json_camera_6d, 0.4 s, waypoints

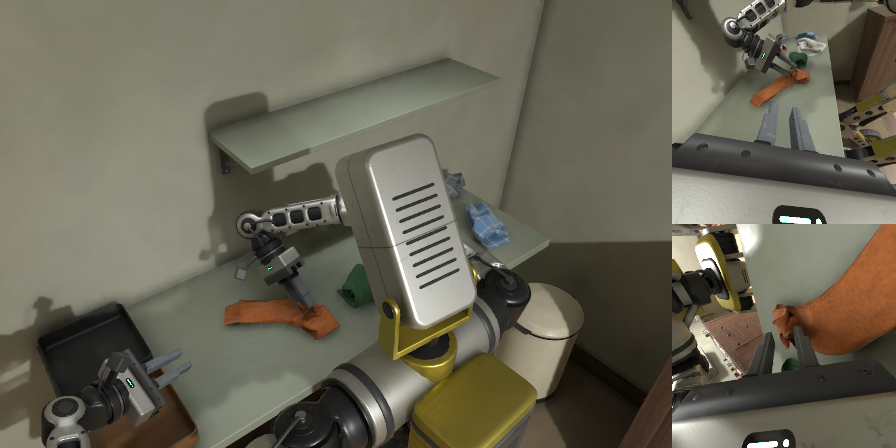R -69 174 1201, 55 84 3, -52 31 79, 28. L -277 244 966, 59 -24 77, 65 71 -27, 17. Base. Camera 917, 0 -80 -60
{"right": {"position": [-0.069, 0.174, 1.201], "rotation": [-0.654, 0.452, -0.606, -0.523, 0.309, 0.794], "gripper": 0.028}, "left": {"position": [-0.277, 0.244, 0.966], "rotation": [0.486, -0.661, -0.571, 0.648, 0.711, -0.272], "gripper": 0.017}, "base": [0.000, 0.000, 0.000]}

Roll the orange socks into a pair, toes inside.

{"right": {"position": [-0.073, 0.165, 1.200], "rotation": [-0.653, 0.450, -0.609, -0.546, 0.277, 0.791], "gripper": 0.028}, "left": {"position": [-0.277, 0.244, 0.966], "rotation": [0.486, -0.661, -0.571, 0.648, 0.711, -0.272], "gripper": 0.017}, "base": [0.000, 0.000, 0.000]}
